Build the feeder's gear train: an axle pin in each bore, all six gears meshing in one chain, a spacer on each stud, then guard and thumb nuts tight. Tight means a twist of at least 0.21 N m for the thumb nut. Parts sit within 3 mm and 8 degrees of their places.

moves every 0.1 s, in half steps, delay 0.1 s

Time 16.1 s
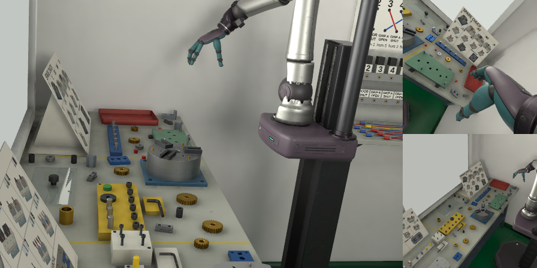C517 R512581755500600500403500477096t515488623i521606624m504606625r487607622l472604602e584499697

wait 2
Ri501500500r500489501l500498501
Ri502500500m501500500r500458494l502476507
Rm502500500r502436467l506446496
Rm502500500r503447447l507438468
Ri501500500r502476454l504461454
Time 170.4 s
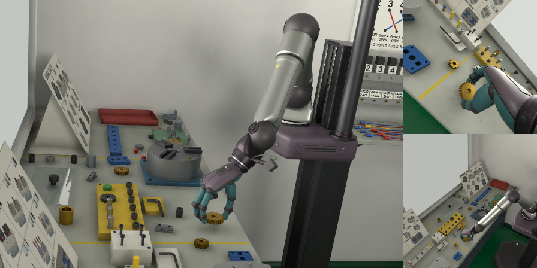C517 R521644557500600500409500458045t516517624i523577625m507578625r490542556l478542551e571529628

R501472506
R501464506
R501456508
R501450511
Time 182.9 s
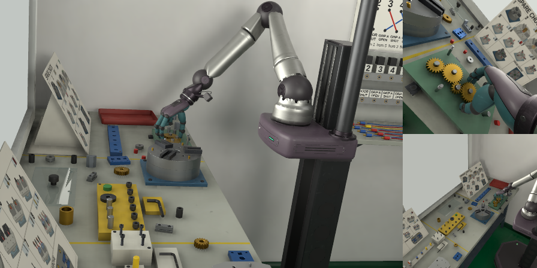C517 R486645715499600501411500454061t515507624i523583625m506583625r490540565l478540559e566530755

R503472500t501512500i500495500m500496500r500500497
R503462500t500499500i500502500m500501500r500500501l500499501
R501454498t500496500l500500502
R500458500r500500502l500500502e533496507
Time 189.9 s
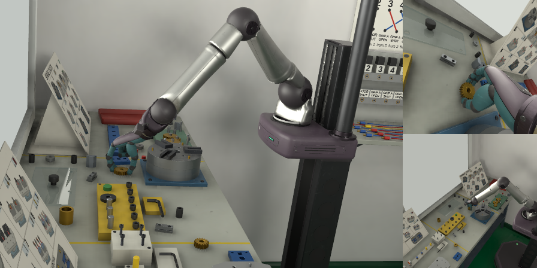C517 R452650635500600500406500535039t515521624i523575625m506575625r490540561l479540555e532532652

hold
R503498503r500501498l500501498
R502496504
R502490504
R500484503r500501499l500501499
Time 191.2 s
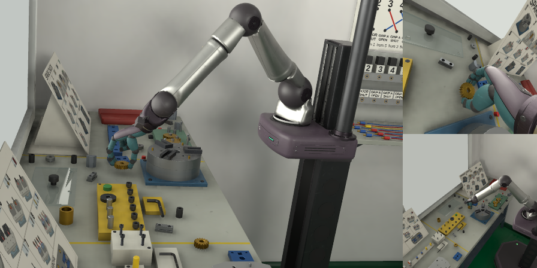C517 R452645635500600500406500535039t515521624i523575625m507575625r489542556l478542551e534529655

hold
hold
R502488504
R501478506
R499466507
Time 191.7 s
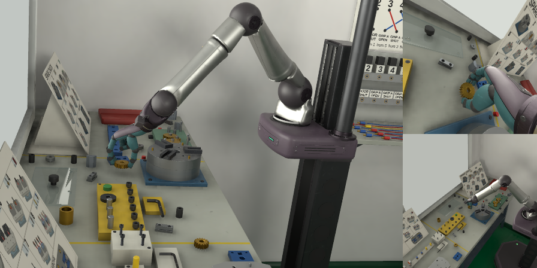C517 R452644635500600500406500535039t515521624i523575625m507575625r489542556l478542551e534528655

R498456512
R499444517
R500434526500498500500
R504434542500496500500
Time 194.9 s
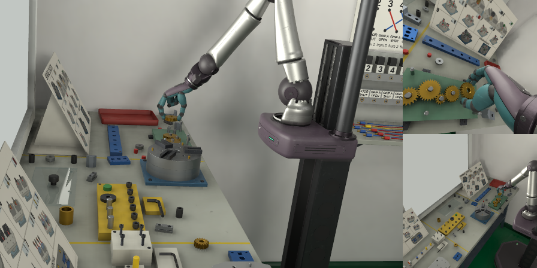C517 R486629722500600500401500515039t515521624i523575625m507575625r489542556l478542551e561504705

R524542530
R514540517
R506532508
hold
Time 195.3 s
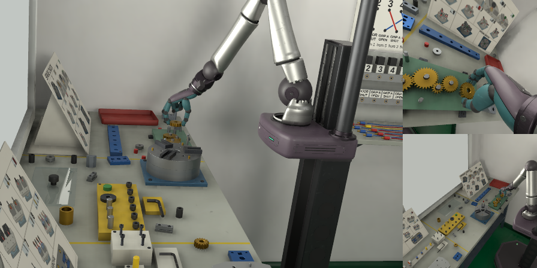C517 R490636727500600500401500515039t515521624i523575625m507575625r489542556l478542551e554507706

R502508501
hold
hold
hold
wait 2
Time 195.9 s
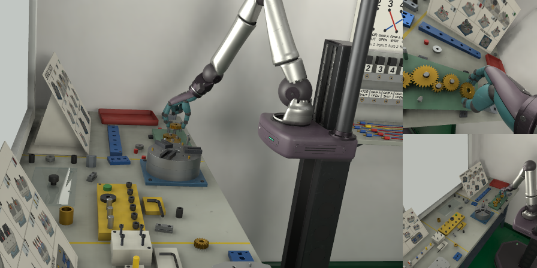C517 R490637727500600500401500515039t515521624i523575625m507575625r489542556l478542551e552508705

hold
R503498500
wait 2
R501502498
R501506498499500502500
R500510500
R502510501
R502510501
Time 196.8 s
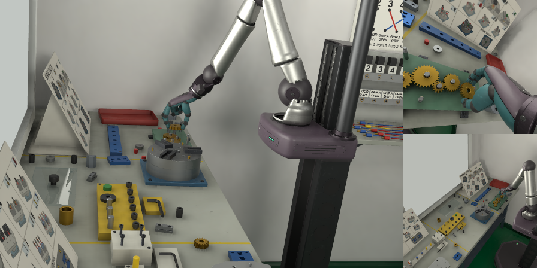C517 R490639727500600500401500515039t515521624i523575625m507575625r489542556l478542551e551508705

R500510500
R500510500
R503510500
hold
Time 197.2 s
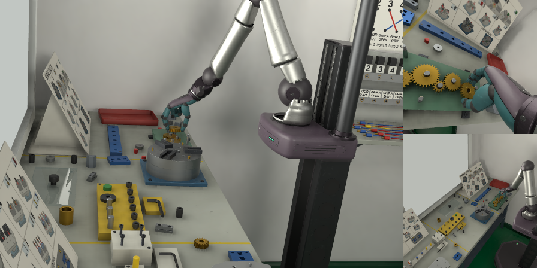C517 R489641727500600500401500515039t515521624i523575625m507575625r489542556l478542551e549509705

R503502500
hold
hold
Rt500515498i500492499m499492498r500501499
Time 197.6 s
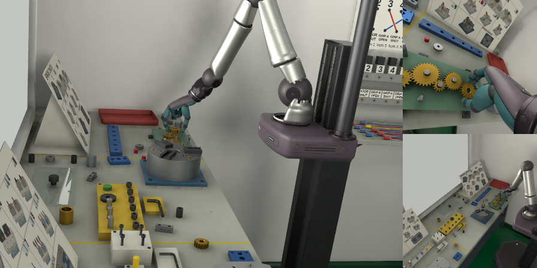C517 R490641727500600500401500515039t515521624i523575625m507575625r489542556l478542551e547510705

R502500501
R502502501
R502504501
R501506498
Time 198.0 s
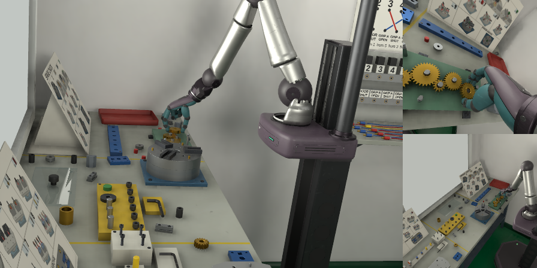C517 R490642727500600500401500515039t514520625i524575626m506575625r490543556l478542551e547510705

R501508498
R503508500t502516497
hold
R502502501
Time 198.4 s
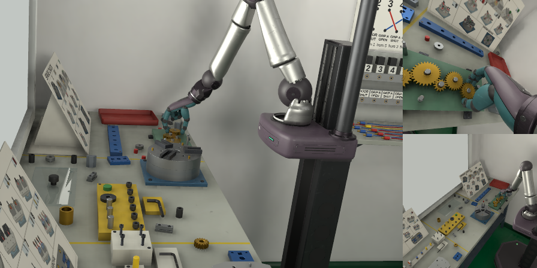C517 R489643727500600500401500515039t514520625i524575626m506575625r490543556l478542551e545511705

hold
hold
hold
hold
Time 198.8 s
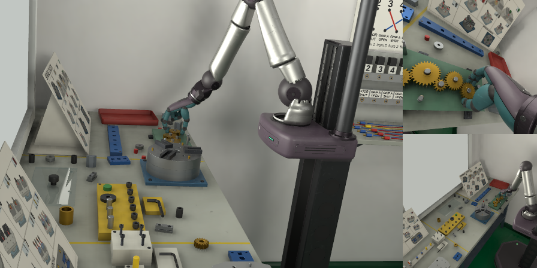C517 R489643727500600500401500515039t514520625i524575626m506574625r490543556l478542551e545511705

R503502500
R503504500
R503506500
R503506500
hold
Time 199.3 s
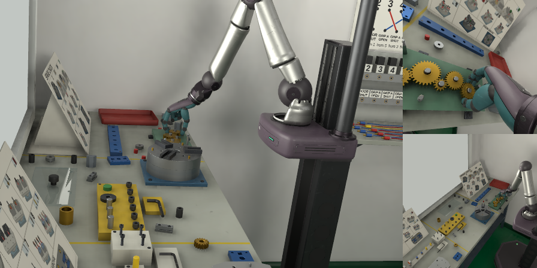C517 R489644727500600500401500515039t514520625i524575626m506574625r490543556l478542551e544512705

R501504498
hold
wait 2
Rt502512498i500494499m500494499
Rt501504500i500498500m500498500
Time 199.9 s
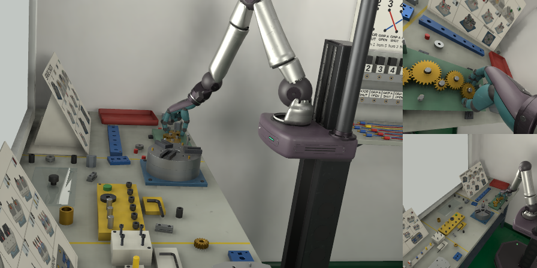C517 R489645727500600500401500515039t514520625i524575626m506574625r490543556l478542551e543512705

Rt500499500i500501500m500501500
Rt500497500i500503500m500503500
Rt500495500i500505500m500505500
Rt501492500i500506500m500507500r500498504l501498503
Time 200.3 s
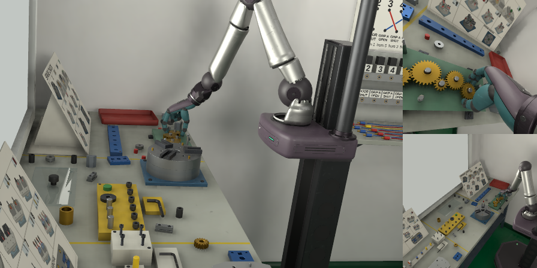C517 R489645727500600500401500515042t514519625i524576626m506576625r490543556l478542551e543512705

Ri499503500m500504500r500499504l500499503
Rt502493500m500501500r500498507l501498505
Rt501495499l500499503
Rt501497499i500499500r500500504l500500502
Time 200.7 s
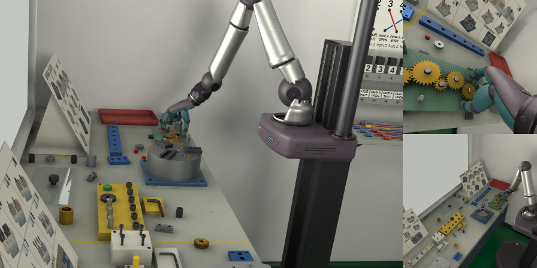C517 R489645727500600500401500515054t515513625i524581626m506582625r490541560l478540554e543512705

R504498501r500500502l500500502
R503492503t500502500m501499500r500500502
R503486503t500503500r500500502
R502476501r500500502l500500502
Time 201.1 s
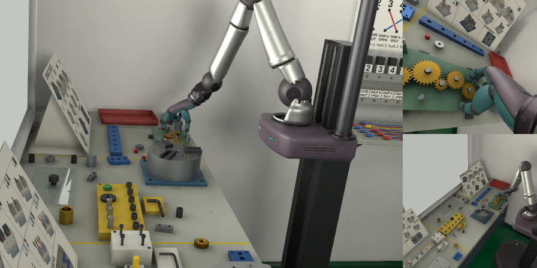C517 R490645727500600500401500515056t515510624i524581626m506581625r490541564l478540557e543512705

R503468500
R503456500
R503450500l501499501
R502458501
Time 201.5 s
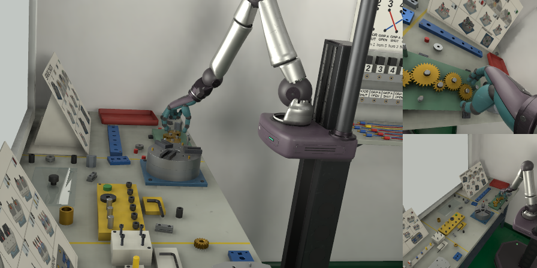C517 R490640727500600500401500515053t515512624i524580626m507580625r490541566l478540559e549509705

hold
hold
hold
hold
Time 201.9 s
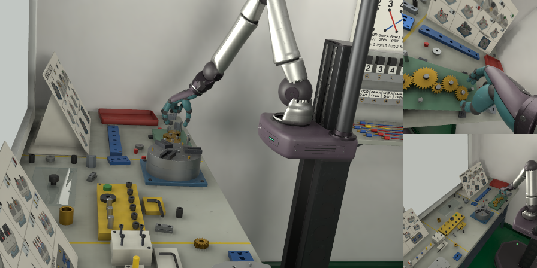C517 R490635727500600500401500515053t515513624i524580626m507580625r490541566l479539560e555507706

hold
R499490494500498500500t500501501
R499478489500496500500t500502501
R499466473500494500500t500506500i500497500m499497500r500500499l500500499
R501462454502490501500t500501500i500499500m499500500r500499500
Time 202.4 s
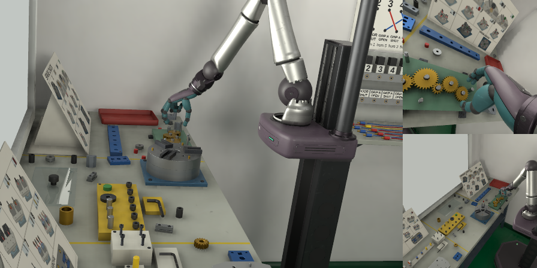C517 R489634726500600500401500515052t516513624i524580626m507580625r490541566l479539560e556506706

R507466428500488500500m500499500
R511470408500488500500
R514474392500488500500l500500501
R517476385500486500500r500501500
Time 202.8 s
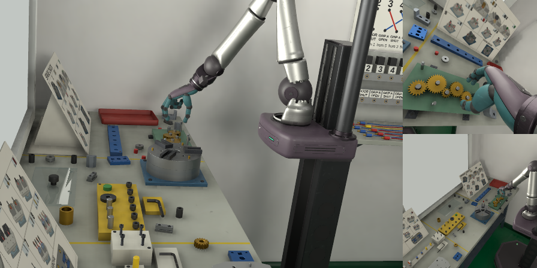C517 R490628717500600500400500509049t515515624i524579626m506579625r490540566l479539559e563503703

R518478380500486500500
R518478380500486500500
R518480380500486500500
R518480380498486499500
